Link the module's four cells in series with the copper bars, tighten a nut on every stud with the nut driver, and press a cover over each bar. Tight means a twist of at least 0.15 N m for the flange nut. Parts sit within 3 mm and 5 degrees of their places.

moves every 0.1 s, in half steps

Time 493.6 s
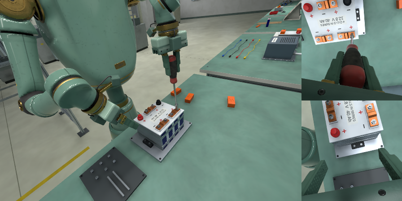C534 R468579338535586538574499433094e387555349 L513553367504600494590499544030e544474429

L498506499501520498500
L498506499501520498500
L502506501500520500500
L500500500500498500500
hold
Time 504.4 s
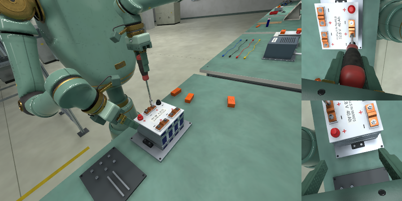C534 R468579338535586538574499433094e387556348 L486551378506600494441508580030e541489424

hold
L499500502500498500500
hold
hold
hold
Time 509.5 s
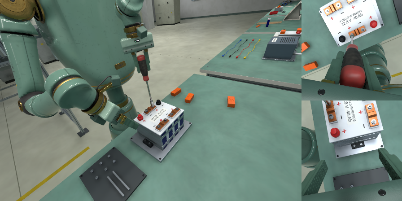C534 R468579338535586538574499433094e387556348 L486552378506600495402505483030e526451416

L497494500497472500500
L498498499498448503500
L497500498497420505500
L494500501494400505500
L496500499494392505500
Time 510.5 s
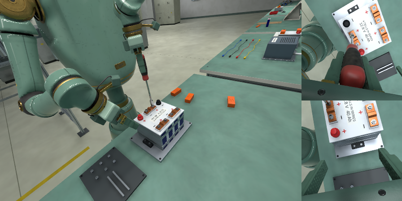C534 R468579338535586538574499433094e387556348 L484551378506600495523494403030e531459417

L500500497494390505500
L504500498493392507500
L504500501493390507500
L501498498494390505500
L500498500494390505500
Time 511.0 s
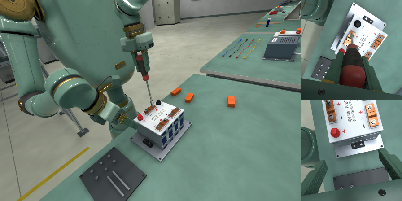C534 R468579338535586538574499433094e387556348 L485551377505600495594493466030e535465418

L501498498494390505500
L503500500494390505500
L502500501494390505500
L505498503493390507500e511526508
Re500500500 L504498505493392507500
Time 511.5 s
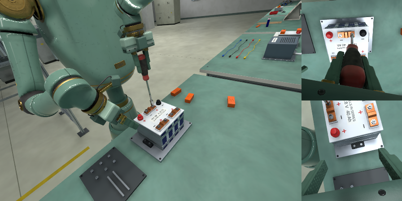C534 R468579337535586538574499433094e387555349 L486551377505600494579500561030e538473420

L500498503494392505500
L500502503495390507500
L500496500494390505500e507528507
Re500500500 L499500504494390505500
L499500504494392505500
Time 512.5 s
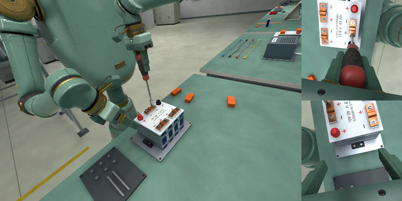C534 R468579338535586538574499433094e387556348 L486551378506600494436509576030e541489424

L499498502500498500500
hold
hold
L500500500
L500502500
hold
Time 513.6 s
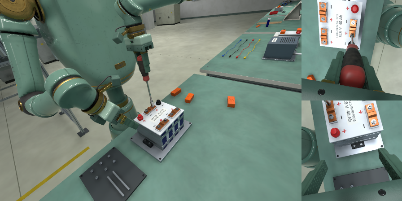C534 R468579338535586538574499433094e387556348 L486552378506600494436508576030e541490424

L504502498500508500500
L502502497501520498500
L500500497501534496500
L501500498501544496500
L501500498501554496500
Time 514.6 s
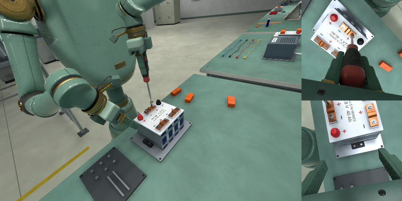C534 R468579338535586538574499433094e387556348 L486553377505600494532504595030e540481422

L494502501504614491500
L496500499506614492500
L498500496507614493500
L501500498506614495500
L499502502505616493500
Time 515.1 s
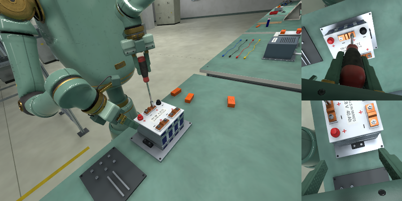C534 R468579338535586538574499433094e387556348 L486553376504600495598497521030e537471419

L497502505503616492500
L496500499506614492500
L497500500506614492500
L496502502506614492500
L499500504505616493500
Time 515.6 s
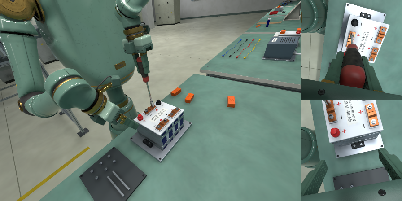C534 R468579338535586538574499433094e387556348 L485553377505600495568493427030e533464417

L502500501506616495500
L499500502507614493500
L498500503506614492500
L502502504505614493500
L502500504505614493500
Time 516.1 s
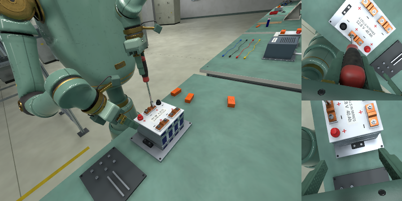C534 R468579338535586538574499433094e387556348 L485553378505600495471497404030e530457416

L500500503506614492500
L502500501506614492500
L503500500507610493500
L502502501505598493500
L502500501503576495500
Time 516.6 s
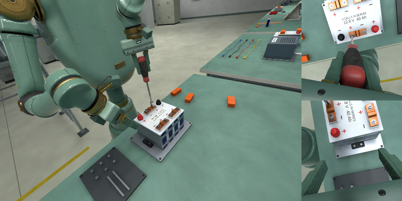C534 R468579338535586538574499433094e387556348 L486553378506600495404505471030e526452415

L503500500501542498500
L500500500501516498500
L498500499
hold
L499498502
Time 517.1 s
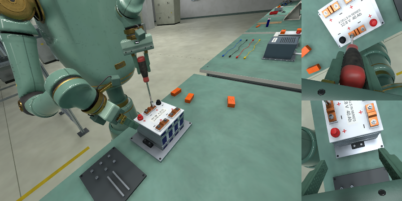C534 R468579338535586538574499433094e387556348 L486553378507600495401506490030e525452415

L502496501499492502500
L502492501499486502500
L502490501499488502500
L496490502498490499500
L498494503497472500500
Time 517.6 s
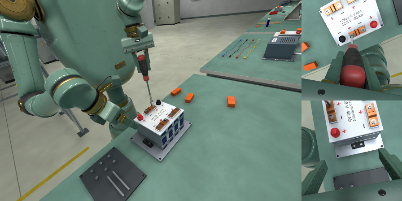C534 R468579338535586538574499433094e387556348 L486551379506600495402505482030e526451416

L497498500498446503500
L497498498497420505500
L496498499494402505500
L496498499494392505500
L497500500493390507500
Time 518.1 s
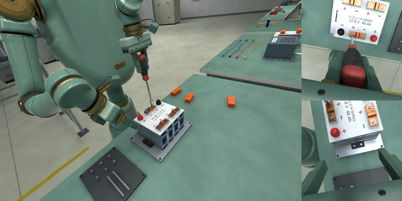C534 R468579338535586538574499433094e387556348 L485551378506600495438500421030e528454416

L498498499493390507500
L500498500493390507500
L498500496494392505500
L498500496494392505500
L498498496494390505500
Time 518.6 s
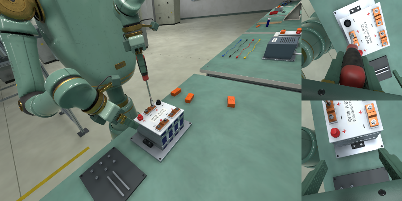C534 R468579338535586538574499433094e387556348 L484551378506600495532494405030e531460417

L504498498493390507500
L504500501493390507500
L504500501493390507500
L501500498494390505500
L500498500494390505500e508522503
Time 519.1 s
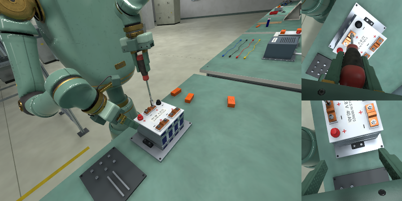C534 R468579338535586538574499433094e387556348 L485551377505600494597494476030e535467419

L502498501494390505500
L502498501494392505500
L502500501494390505500
L503500502493390507500
L503500502493390507500
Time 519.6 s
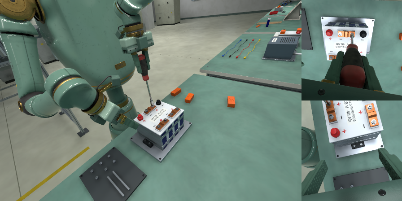C534 R468579338535586538574499433094e387556348 L486551377505600494573500568030e538474421

L503500500495390507500
L502500501495390507500
L498500506494392505500
L498500506494392505500
L497498505494394505500
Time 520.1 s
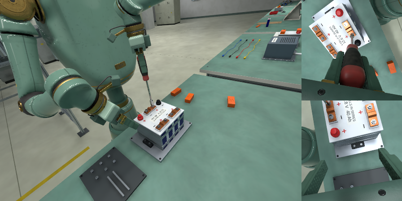C534 R468579338535586538574499433094e387556348 L486551378506600494484507598030e540484423

L498498506494408505500
L500498503497428505500e503520507
L500500503498458503500
hold
L500500500500498500500
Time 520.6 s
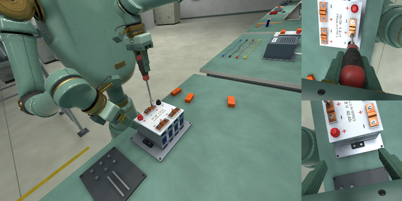C534 R468579338535586538574499433094e387556349 L486551378506600494435509576030e541489424

hold
L498498499
hold
hold
L497500500
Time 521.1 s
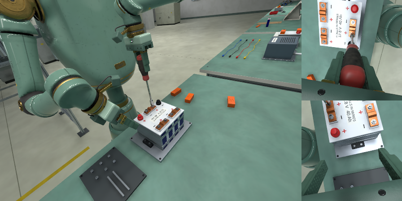C534 R468579338535586538574499433094e387556349 L486551378506600494435508576030e541489424

L497502500
hold
L500502500
hold
L503502500
L503502500500502500500
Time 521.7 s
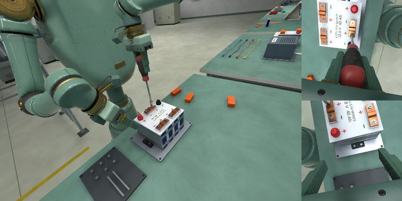C534 R468579338535586538574499433094e387556349 L486552378506600494435508576030e541489424

L504502498500510500500
L503500500500520497500
L501500498501532496500
L502500497502544497500
L501500498502556497500
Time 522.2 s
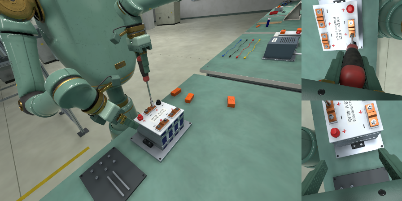C534 R468579338535586538574499433094e387556349 L487552377506600495454508588030e541487423

L501500498502566497500
L498500496505586493500
L500500497505602493500
L498500499505612493500
L497502500505616493500
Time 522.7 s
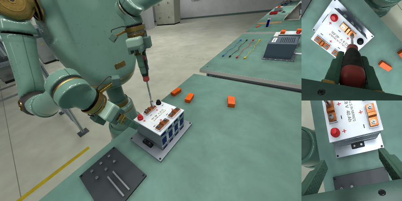C534 R468579338535586538574499433094e387556349 L486552377505600494532504595030e540479422

L496502499506614492500
L496500499506614492500
L496500499506614492500
L499502502505616493500
L498502499506614495500
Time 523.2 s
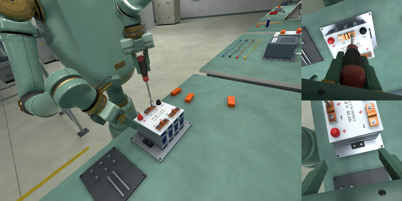C534 R468579338535586538574499433094e387556349 L485552377505600494598496520030e537470419

L496500499507614493500
L494502501506614492500
L496502502505616493500
L499500502506616495500
L499500502506614495500
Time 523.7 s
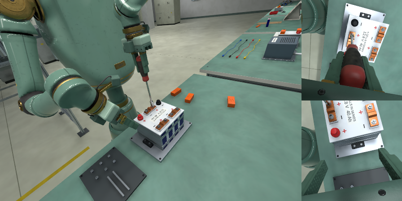C534 R468579338535586538574499433094e387556349 L484552377505600495567493426030e533463417

L499500502506614495500
L499500502506614495500
L499500504506614495500
L500500503506614495500
L497500505506614492500
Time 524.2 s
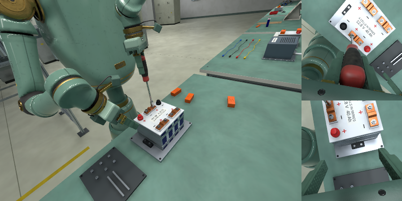C534 R468579338535586538574499433094e387556349 L485552378506600495471497404030e529457416

L499500502507614493500
L503500502506616495500
L503500502506612495500
L503502502503596495500
L500500500503576495500
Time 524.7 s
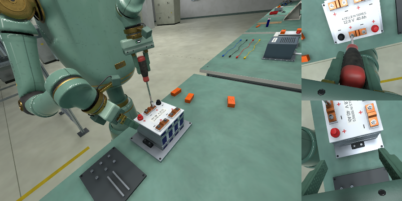C534 R468579338535586538574499433094e387556349 L486553379506600495404504471030e526452415

L498500499502542497500
L498498499501516498500
hold
hold
L502494501499492502500
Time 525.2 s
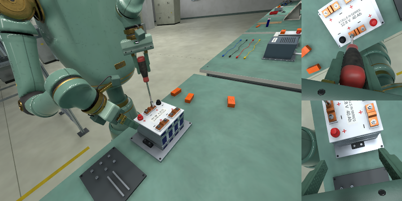C534 R468579338535586538574499433094e387556349 L486553378507600495401506491030e525451415

L500490500499486502500
L499490502499488502500
L498492503497490500500
L496496502497472500500
L497498500498446503500
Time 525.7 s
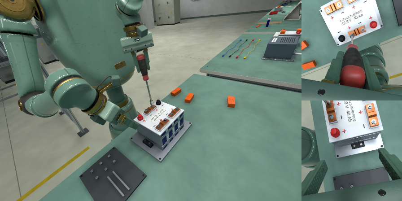C534 R468579338535586538574499433094e387556349 L485551379506600494403505476030e526451416

L496498499497420505500
L496498499494402505500
L496498499494392505500
L497500500493390507500
L498498499493390507500
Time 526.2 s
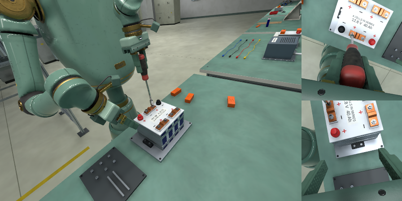C534 R468579338535586538574499433094e387556349 L484551379506600495455498411030e529455416

L500498500493390507500
L498498496494392505500
L498500496494390505500
L500500497494390505500
L504498498493390507500
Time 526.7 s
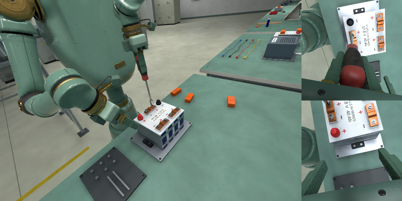C534 R468579338535586538574499433094e387556349 L484551378506600495550493414030e532461417

L504498501493392507500
L503498500493390507500e511520505
L501500498494390505500
L500500497494390505500
L500500500494390505500
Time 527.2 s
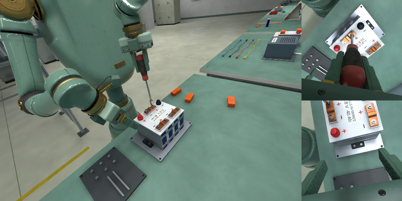C534 R468579338535586538574499433094e387555349 L484551377505600494600494495030e535467418

L502500501494390505500
L505500503493390507500
L503498502493390507500
L502498501495392507500
L502500501495390507500
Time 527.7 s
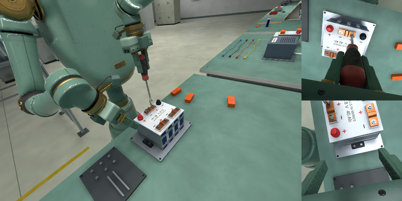C534 R468579338535586538574499433094e387555349 L485551377505600494559502581030e539476421

L500500503494390505500
L499500504494390505500
L499500504494390505500
L499498504494394505500
L499498504494408505500e504526508
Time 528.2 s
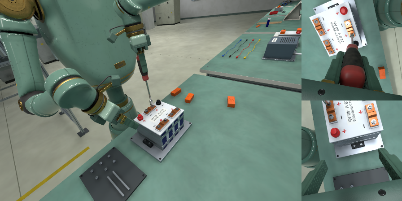C534 R468579338535586538574499433094e387555349 L486551378506600494465508593030e540486423

L498500503495430504500
L498500503498458503500
hold
hold
L500498500
hold
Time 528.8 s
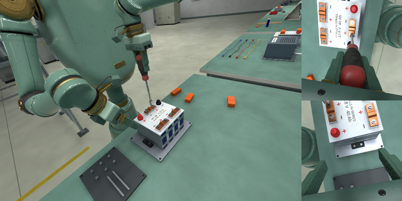C534 R468579338535586538574499433094e387555349 L486551378506600494435508576030e541489424

L503500500
hold
L502502501
L500502500
hold
